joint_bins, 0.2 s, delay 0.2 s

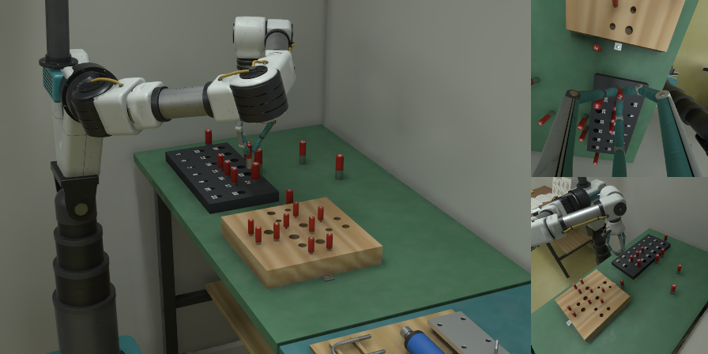R joints 112 51 -94 116 -75 94 84, 415 -149 1023, -1 1 -100, -94 34 1, 9, tips 0 -10 198, 10 5 199, -9 5 199. Torso joints 315. Base. Camera -356 -1986 1819, 37 84 -40, 91 -41 0

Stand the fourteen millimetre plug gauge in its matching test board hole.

128 150 124 126 122 131 116 0 128 128 128 128 128 128 128 128 128 129 128 128 128
